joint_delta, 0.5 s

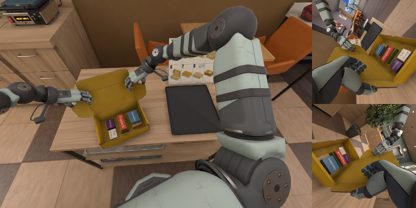R joints 128 18 8 87 -33 -34 -86, 557 -125 953, 22 11 -97, -4 99 10, 51, tips 12 6 105, 18 69 106, 3 70 105, -10 69 102. L joints 127 23 16 87 -23 -37 -92, 558 130 951, 22 -11 -97, 5 99 -10, 51, tips 12 -6 104, 18 -69 105, 3 -70 105, -10 -70 103. Torso joints 707. Base. Head -25 55. Camera 120 -30 1430, 52 -24 -82, -42 -91 0

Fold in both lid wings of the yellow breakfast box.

R488508549521511533593478t501505500i500496500m501496500r499497500 L486511547527507539591479t502483498i500509499m500505499r499506500 B500500500
